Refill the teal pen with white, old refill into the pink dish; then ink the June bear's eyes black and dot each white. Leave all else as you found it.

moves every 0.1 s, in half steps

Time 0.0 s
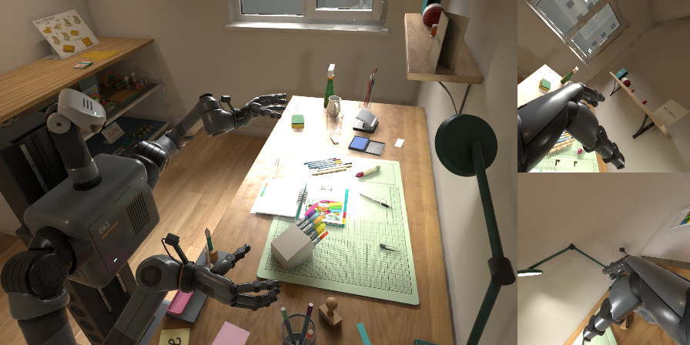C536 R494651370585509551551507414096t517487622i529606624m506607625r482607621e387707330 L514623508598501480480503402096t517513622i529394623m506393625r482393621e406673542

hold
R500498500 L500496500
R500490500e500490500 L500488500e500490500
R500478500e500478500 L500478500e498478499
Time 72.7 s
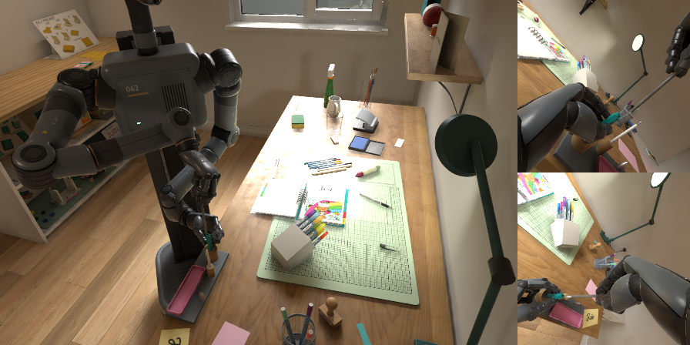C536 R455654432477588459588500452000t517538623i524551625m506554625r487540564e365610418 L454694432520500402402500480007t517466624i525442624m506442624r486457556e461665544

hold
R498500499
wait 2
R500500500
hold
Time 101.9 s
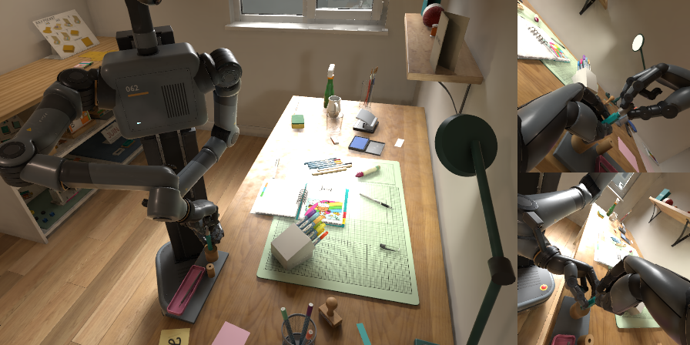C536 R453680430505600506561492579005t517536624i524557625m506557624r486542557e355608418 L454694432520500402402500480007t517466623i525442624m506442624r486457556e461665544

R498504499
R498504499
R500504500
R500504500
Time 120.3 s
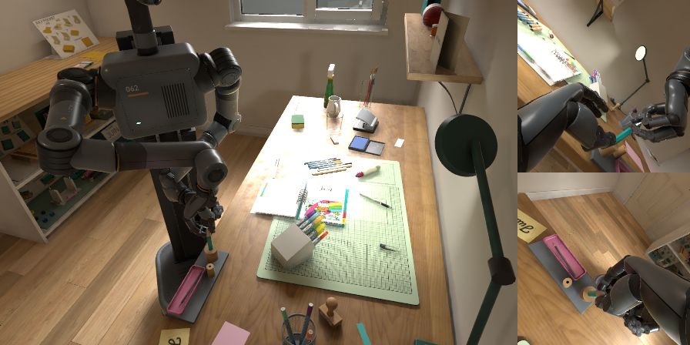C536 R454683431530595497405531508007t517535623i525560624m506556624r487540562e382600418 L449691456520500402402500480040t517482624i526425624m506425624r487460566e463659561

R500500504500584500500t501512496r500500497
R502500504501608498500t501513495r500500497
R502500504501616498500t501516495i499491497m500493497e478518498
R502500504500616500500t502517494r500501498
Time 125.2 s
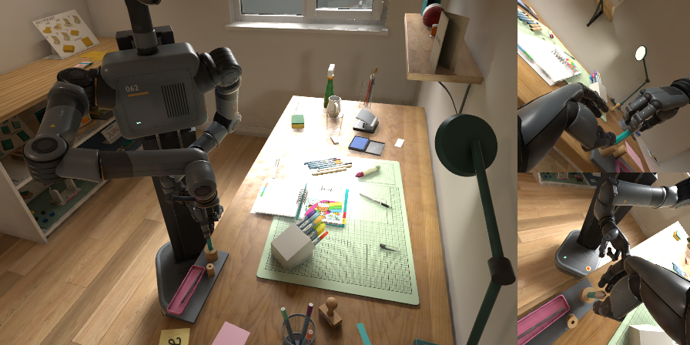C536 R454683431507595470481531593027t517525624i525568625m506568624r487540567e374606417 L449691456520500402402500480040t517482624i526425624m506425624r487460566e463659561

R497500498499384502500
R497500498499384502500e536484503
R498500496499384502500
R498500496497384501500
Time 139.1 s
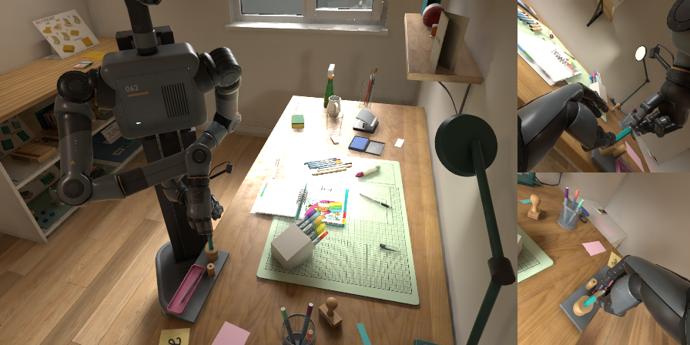C536 R455683431500600500496500400000t515536623i525560625m506543621r486543556e367646439 L449691456520500402402500480040t517482624i526425624m506425624r487460566e463659561

hold
Rt509516494
hold
hold
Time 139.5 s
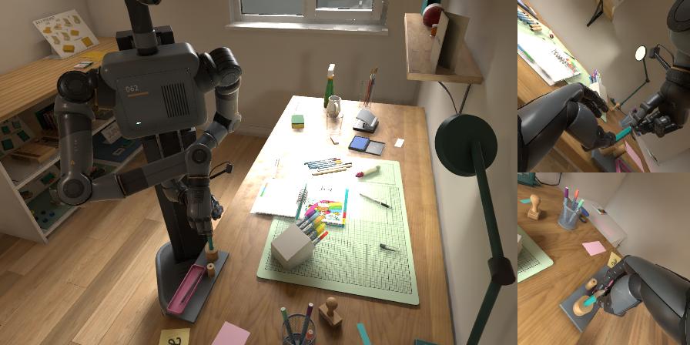C536 R455683431500600500496500400000t516536623i525560625m506543621r486543556e367646439 L449691456520500402402500480040t517482624i526425624m506425624r487460566e463659561

Rt504508498i499492498m500499500
Rt499500500i500499500m500501500
Rt499499500i500501500
Rt499499500i500501500m500502500
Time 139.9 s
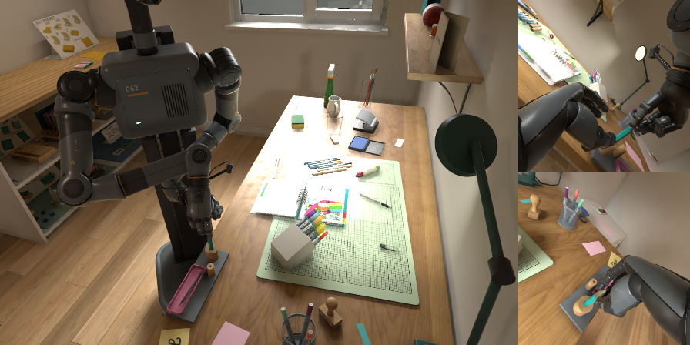C536 R455683431500600500496500400002t515534623i525562626m506543621r486543556e367646439 L449691456520500402402500480040t517482624i526425624m506425624r487460566e463659561

Rt500499499i500502499m500503500
Rt500498499i500502499m500504500
Rt500492500i501507499m500514502r500498504
Rt501491501i501508500m500523503r500497506
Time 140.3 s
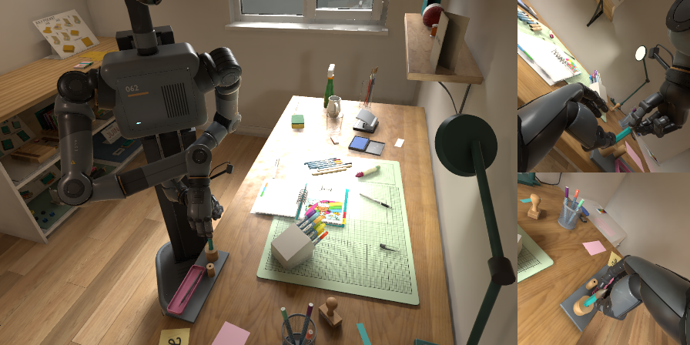C536 R455683431500600500496500400009t515531622i525565625m506549621r486543557e367646439 L449691456520500402402500480040t517482624i526425624m506425624r487460566e463659561

Rt501494501i500505500m500526503r500497507
Ri500501500m500521502r500499506
Ri500498500m500504501r500500504
Rm500496501
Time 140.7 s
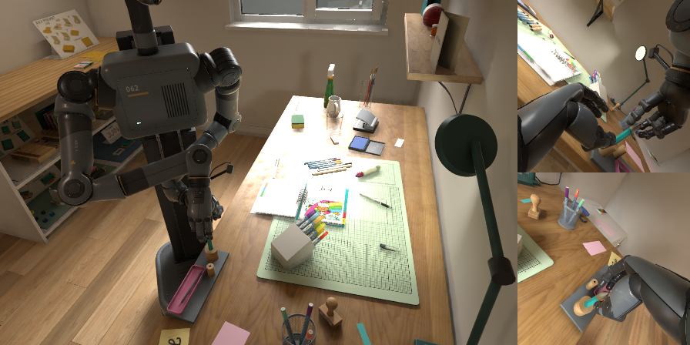C536 R455683431500600500496500400029t516525623i525569625m506573624r487540565e368646439 L449691456520500402402500480040t517482624i526425624m506425624r487460566e463659561

Rm500493500r500500501
Rr500500501
R500500500500478500500
R500498500500436500500e442462465
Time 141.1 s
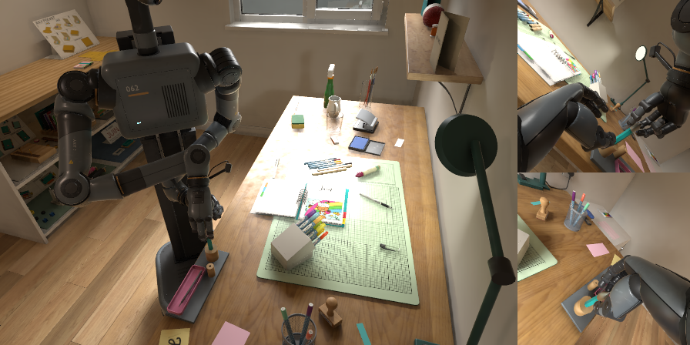C536 R455683431500600500509500400026t516525623i525568625m506568624r487540566e366645438 L449691456520500402402500480040t517482624i526425624m506425624r487460566e463659561

R497498501500406500500
R497498501500396500500e411430457
R497498501500394500500
R499498502500394500500e434418467
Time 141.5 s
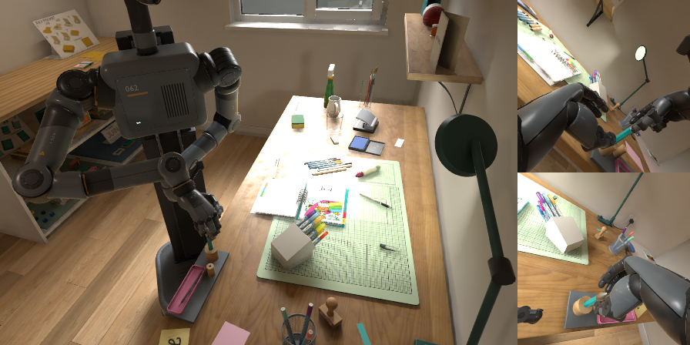C536 R455683431499600500576501435026t516525623i525568625m506568624r487540567e349631429 L449691456520500402402500480040t517482624i526425624m506425624r487460566e463659561

R499498502501418498500
R498496499502462497500
R500498500501490498500
hold
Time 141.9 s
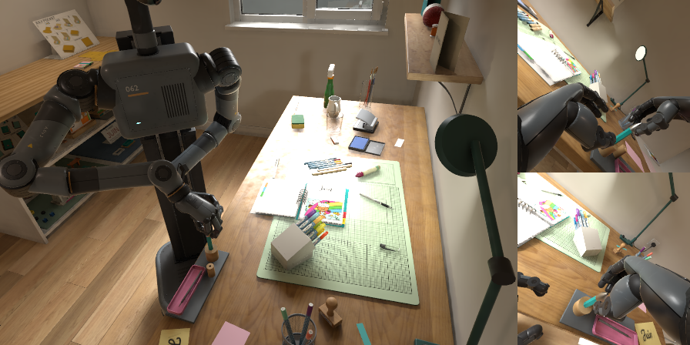C536 R455683432500600500591500458026t516525623i525568625m506568624r487540567e344623426 L449691456520500402402500480040t517482624i526425624m506425624r487460566e463659561

hold
hold
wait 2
Rt500504500i499494500m500496500
hold
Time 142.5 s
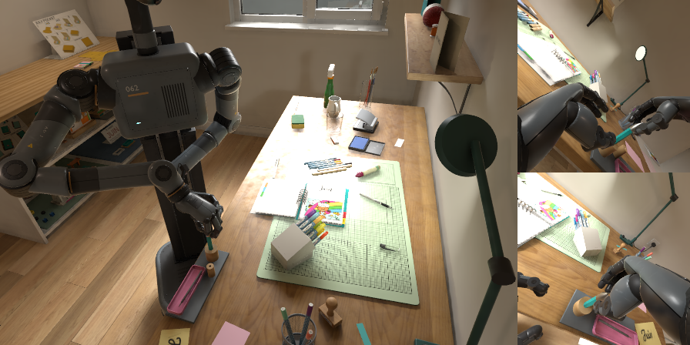C536 R455683432500600500591500458024t516526623i525567625m506567624r487540567e344623426 L449691456520500402402500480040t517482624i526425624m506425624r487460566e463659561

Rt500504500i499494499m500496500
Rt500504500i499494499m500496500
Rt500504500i500495500m500496500
Rt500504500m500496500
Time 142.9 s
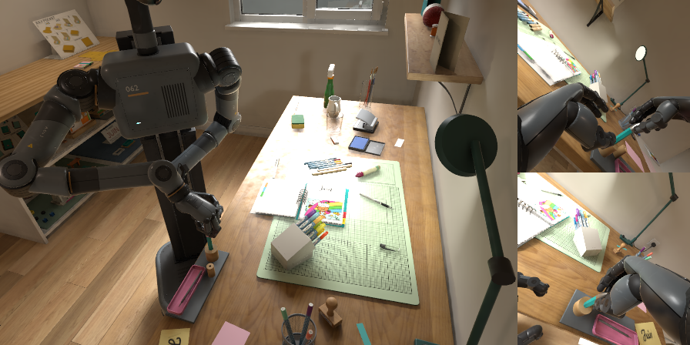C536 R455683432500600500591500458011t516532623i525558625m506561624r487540567e344623426 L449691456520500402402500480040t517482624i526425624m506425624r487460566e463659561

Rt500504500i500496500m500496500
Rt500504500i500495500m500496500
Rt500499500i500495500m500501500
Rt501505498i500499499m500498499
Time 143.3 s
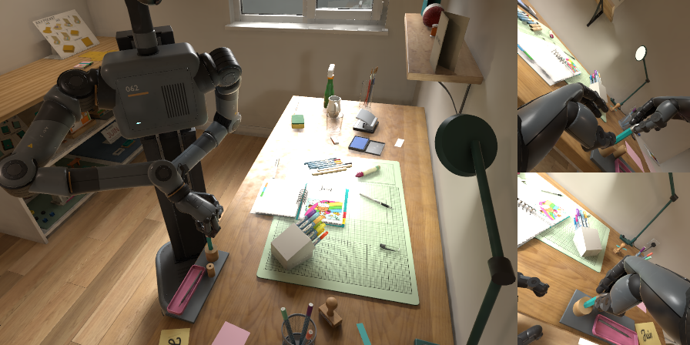C536 R455683432500600500591500458008t516532624i524554625m506560625r487540567e344623426 L449691456520500402402500480040t517482624i526425624m506425624r487460566e463659561

Rt502513496i500496498m500495498r500500498
Rt502515495i500495497m500493497r500500497
Rt501512497r500500497
Ri500495498m500492497r500500497
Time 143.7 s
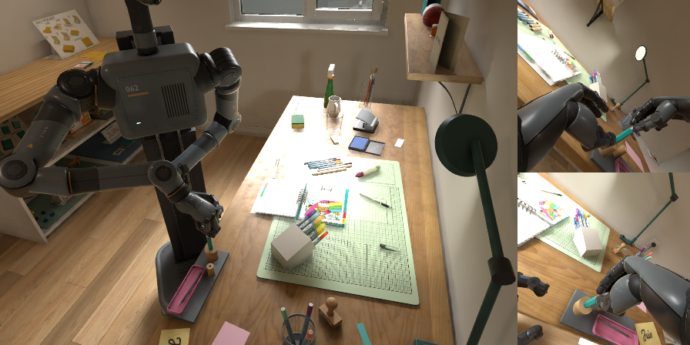C536 R455683432500600500591500458004t517536623i524553623m506560625r487540564e344623426 L449691456520500402402500480040t517482624i526425624m506425624r487460566e463659561

R501498498500510500500t501512496m500492496r500500497
R501500498500528500500m500491496r500500497
R500500500500542500500t501513495r500500497
R500500500500546500500t501514496m500490496r500500497
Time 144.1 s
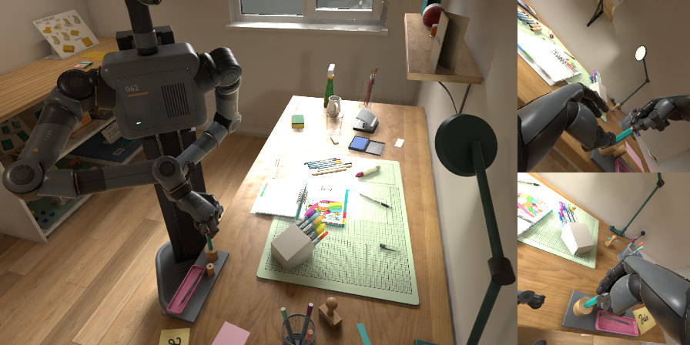C536 R455683432500600500579500439003t516536623i524552623m506560625r487540560e345628428 L449691456520500402402500480040t517482624i526425624m506425624r487460566e463659561

R501500498500548500500t502514495e526532511
R499500497500548500500t502515495r500501498
R499500497500546500500m500489495
R499500497500546500500t504518494i500497499m500487494r500501499
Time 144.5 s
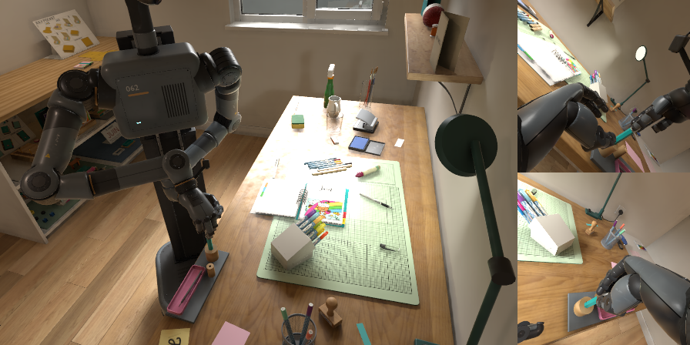C536 R455683431501600500553500415003t514536623i524551623m506560625r487541557e352635431 L449691456520500402402500480040t517482624i526425624m506425624r487460566e463659561

R498500499499536502500r500502499
R498500499499518502500
hold
hold
hold
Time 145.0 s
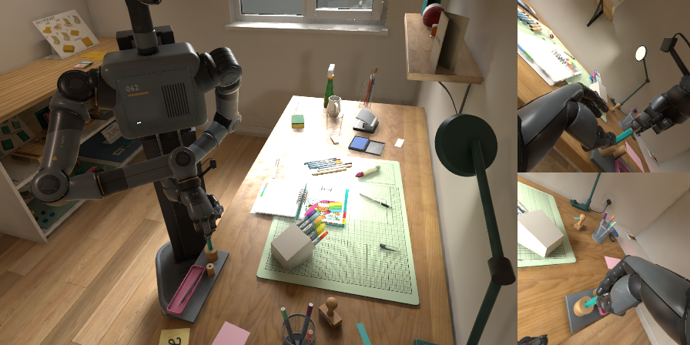C536 R455683432500600500542500409003t515536623i524550623m506560625r486543556e356638433 L449691456520500402402500480040t517482624i526425624m506425624r487460566e463659561

hold
hold
Lt500501500i500498501
Rt504518493i500499500m500486493 Lt500507501i501491502m500508497
Lt500518501i502481501m500522481
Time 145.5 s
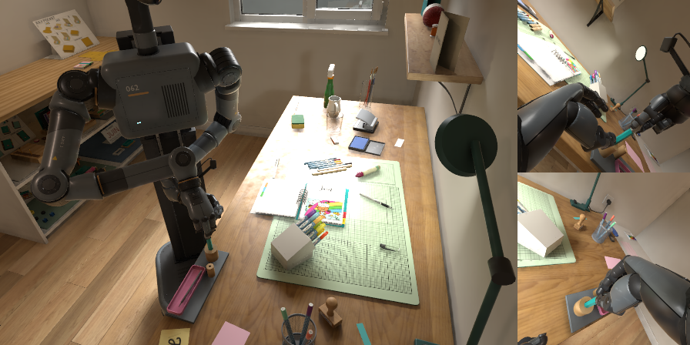C536 R455683431500600500542500409001t517537623i524549622m506560625r486543556e356638433 L449691456520500402402500480041t517482624i526424625m506426624r487460566e463659561

Lt500525499i502476499m500529462
Rt501516494m500485493 Lt500524497i502480497m500520458
Lm500507474
Lm500501489
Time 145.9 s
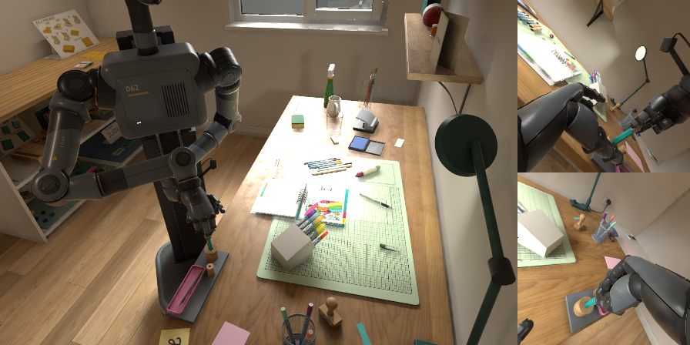C536 R455683431500600500542500409000t518538623i524549623m506560625r486543556e356638433 L449691456520500402402500480068t516511622i529396624m506456579r487460566e463659561

Lm500500496
hold
Rt500515494i500501500m500485492
hold
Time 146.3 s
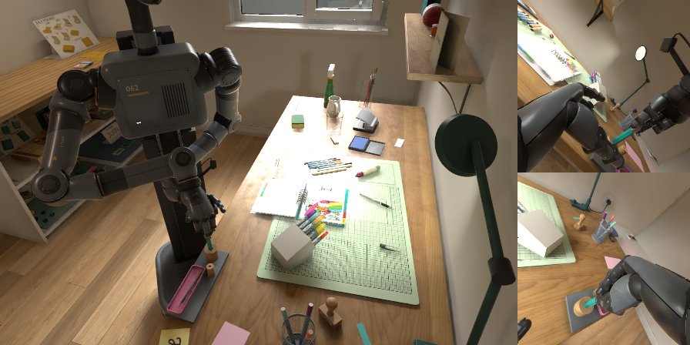C536 R455683431500600500542500409000t518538623i524549623m506560625r486543556e356638433 L449691456520500402402500480071t516513622i529395623m506456575r487460566e463659561

Rt500514495m500486493 Lt501494501i500503501
Rt500507498m500494497 Lt501487502i499512502
Rt501500500m500500501 Lt500484500i498516499
Rt500499500m500501500 Lt500486494i499513497
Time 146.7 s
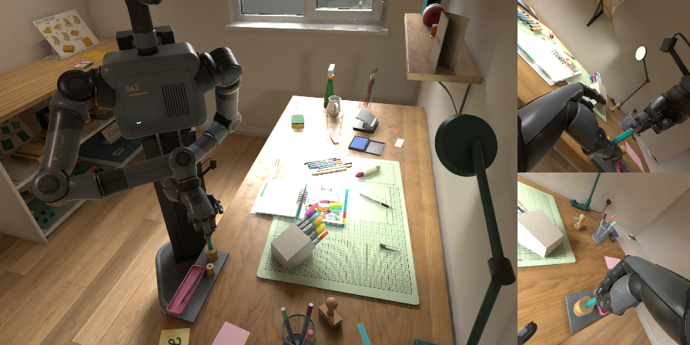C536 R455683431500600500542500409002t517537623i524550623m506561625r486543556e356638433 L449691456520500402402500480053t517501623i528407625m506456575r487460566e463659561

Rt500499500i500502501m500501500 Lt500487488i499511490
Rt500498499i500503500m500502499 Lt500488486i499512486
R500502500t500497499i500505500m500503499 Lt500490490i499511489
Rt500489500i501514501m500509499r500498504 Lt500490495i499510494
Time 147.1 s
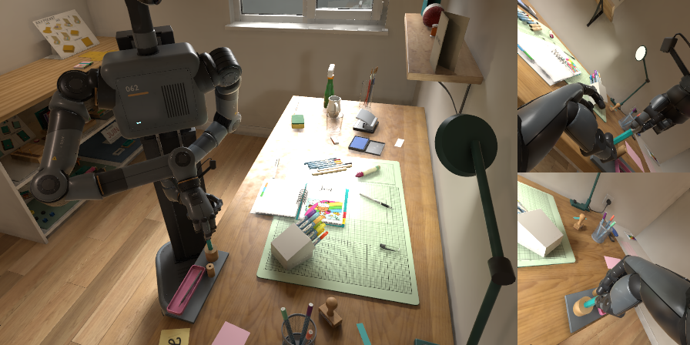C536 R455683431500600500542500409007t517534623i524552623m506564625r486543556e356638433 L449691456520500402402500480028t517484609i527424611m506456575r487460566e463659561

Rt500489501i502521501r500499505 Lt500492498i499509498
Ri501515501m500504500r500499505 Lt500495499i499506499
Ri501506501r500499506 Lt500498500i500505500
Rt499499500 Li500503500
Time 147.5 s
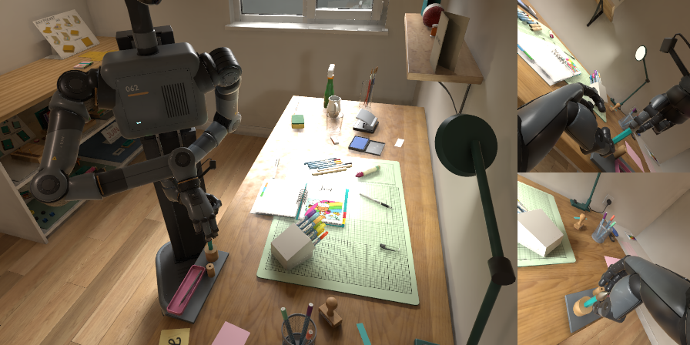C536 R455683431500600500542500409030t517524623i526571624m506570624r487541563e356638433 L449691456520500402402500480016t517477607i526432609m506456575r487460566e463659561

Rr500499504 Lt500499500
Lt500497500i500501500
Lt500500499i500501500
Lt500496499i499505499m500500499r500500499
Lt500498500i500501500m500501500r500500501
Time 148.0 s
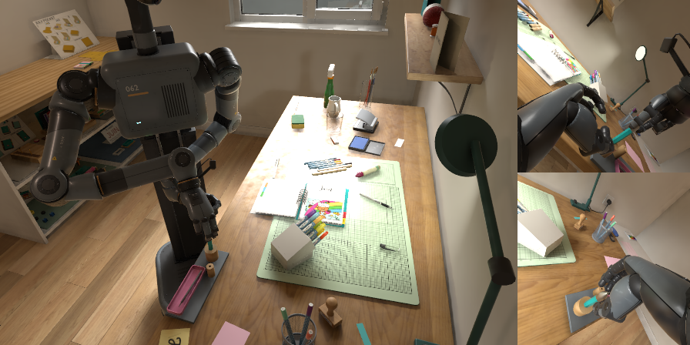C536 R455683431500600500542500409030t517523623i526570625m506570624r487540567e356638433 L449691456520500402402500480013t517475607i526435609m506456575r487460566e463659561

Lt500497500i500502499r500499500
Lt500500501i500497501m500500501r500500501
R500490500
R500478500e501490491
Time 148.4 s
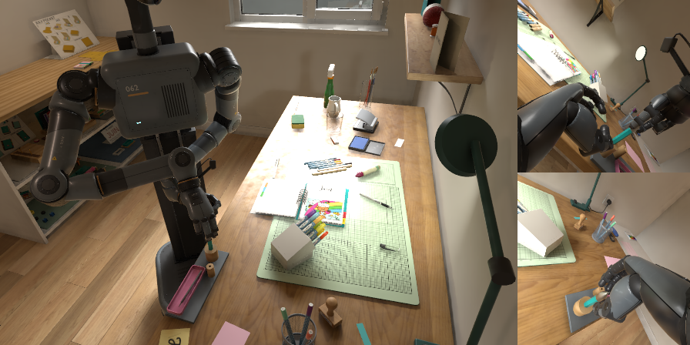C536 R455682431500600500542500409030t517523623i526570625m506570624r487540567e356638433 L449691456520500402402500480010t517473608i526435609m506456575r487460567e463659561

R500470500e502488489
R500466500e502490492
R497462493e496488491 L504474500e511496509
R490460482503496499500 L513438498500502500500e519490523
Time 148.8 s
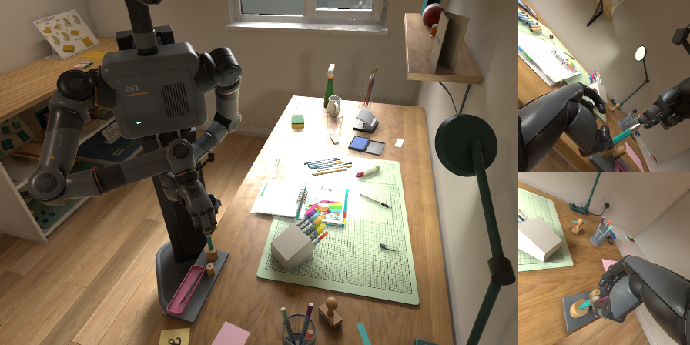C536 R455675431500600500542500409030t517523623i526570625m506570624r487540567e356636431 L449689456520500402402500480011t517473608i526435609m506456575r487460567e464658562

R476464455514484499500 L535430489494524491500e570482531
R462470428531466500500 L564442476485554479500e643472524
R453480408541458487500 L586454463484572469500e689454505
R447488395545464472500 L595462455489578465500
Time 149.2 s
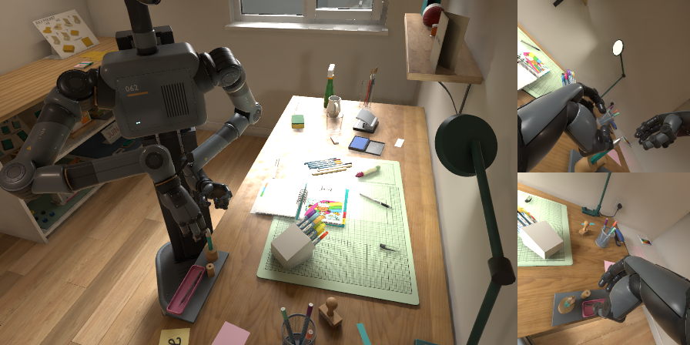C536 R447669418501598520560515422030t517523623i526570625m506570624r487540567e340626429 L460676452486492401402513513011t517473608i526435609m506456575r487460567e490652567

R442494395542478455500 L595464452497576458500
R442498404534494444500 L591466455504572451500
R444504415529508438500 L587468457514566446500
R448510424523518439500 L587470457525560443500
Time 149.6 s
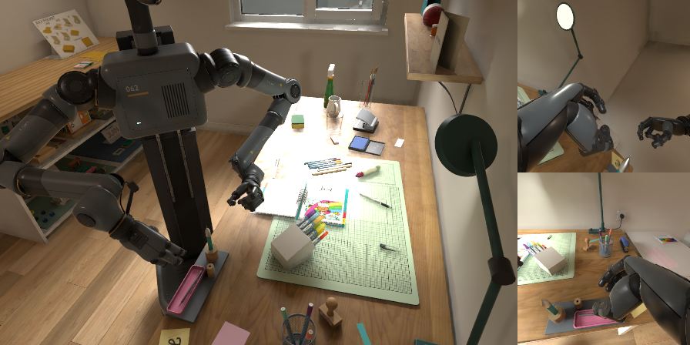C536 R437668398534582546572509431030t516523623i526570625m506570624r487540567e324622436 L478669443436510424433541562011t517473608i526435609m506456575r487460567e526628558

R464510448514518457500 L588470455532552440500
R483506478505510480500 L591472455537546436500
L597476456546532437500
L608478458555514437500
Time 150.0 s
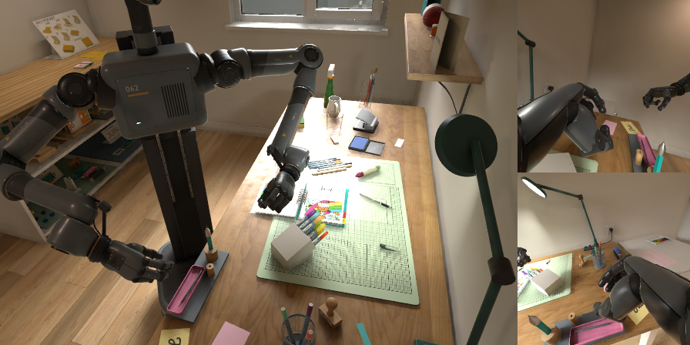C536 R433669391553570547566500425030t516523623i526570625m506570624r487540567e320625441 L498666434431559459479539590011t517473608i526435609m506456575r487460567e540595545

L601484465549494450500
L585490477538482469500
L572496485530478481500e498514511
L579500485528472484500e501538514
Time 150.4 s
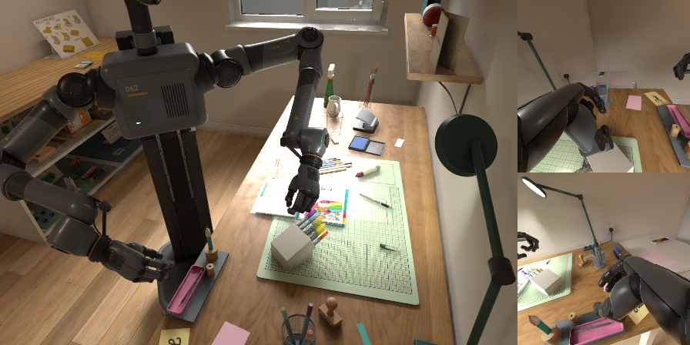C536 R433669391553570547566500425030t516523623i526570625m506570624r487540567e320625441 L515664429451584476480516597011t517473608i526435609m506456575r487460567e540585542

L601506492532454487500
L618510495535438489500
L627516507534428490500
L625520518533422492500
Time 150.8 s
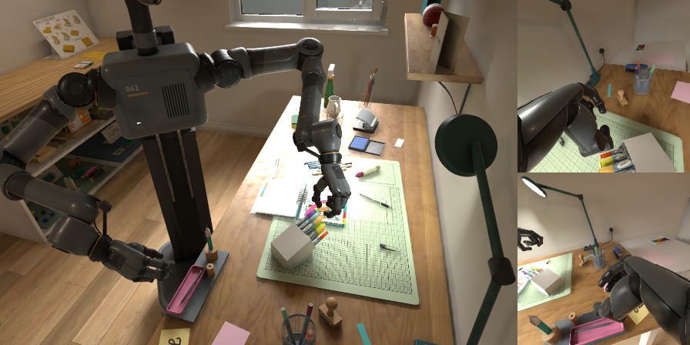C536 R433669392553571547566500425030t516523623i526570625m506570624r487540567e320625441 L538666428467593483447496584011t517473608i526435609m506456575r487460567e540594544

L619524531527420493500
L612528543524418496500
L605530555518414497500e501528487
L600532566514412497500e501522487
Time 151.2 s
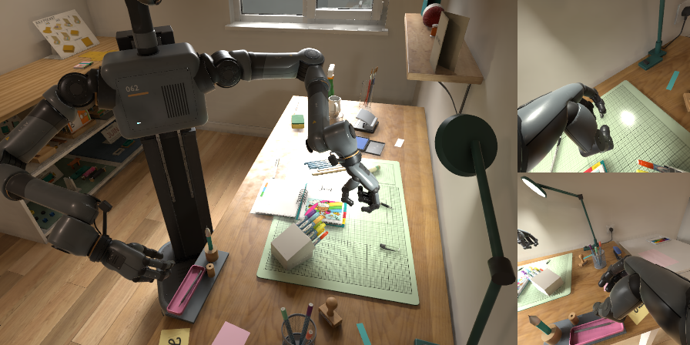C536 R433669392553571547566500425030t516523623i526570625m506570624r487540567e320625441 L568671437481597485405486529011t517473608i526435609m506456575r487460567e540601541

L594532576513412498500e499526490
L589532585513412498500
L585532592515414498500
L580532596517416499500
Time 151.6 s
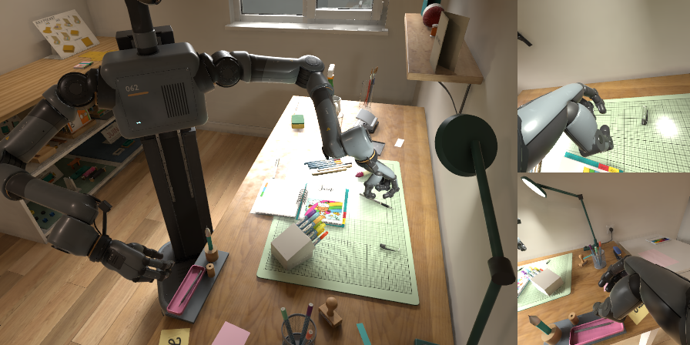C536 R433669392553571547566500425030t516523623i526570625m506570624r487540567e320625441 L586676453491598484405487471011t517473608i526435609m506456575r487460567e540607538

L573530599517418499500
L570530601520420498500
L560536590520426498500
L544546574517438499500
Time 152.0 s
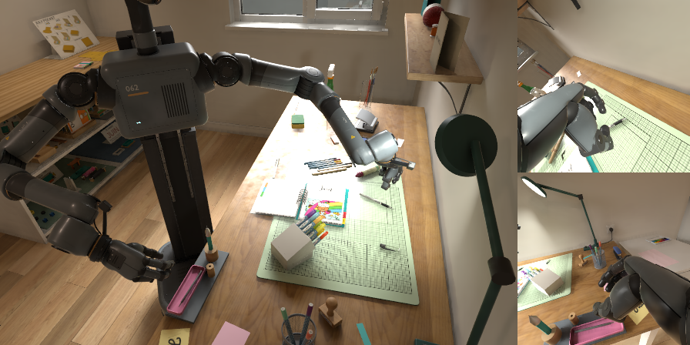C536 R433669392553571547566500425030t516523623i526570625m506570624r487540567e320625441 L604683477499600495445496417011t517473608i526435609m506456575r487460567e540615531

L526558546510464499500
L511570523
L502576508503500499500
L499570502
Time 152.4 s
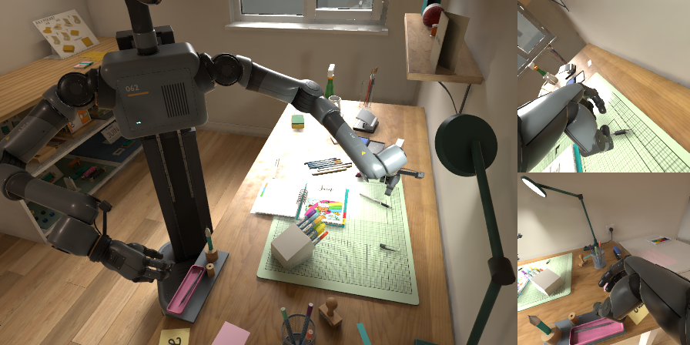C536 R433669392553571547566500425030t516523623i526570625m506570624r487540567e320625441 L608697484499600500459500409011t517473608i526435609m506456575r487460567e537623524

L498544499
hold
hold
hold
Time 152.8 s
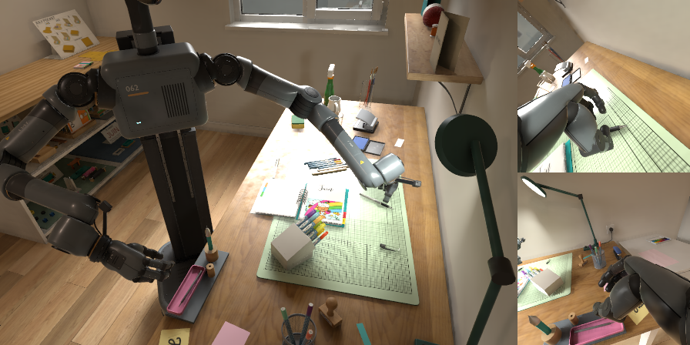C536 R433669391553571547566500425030t516523623i526570625m506570624r487540567e320625441 L608702483500600500459500409011t517473608i526435609m506456575r487460567e536625521

hold
hold
hold
hold
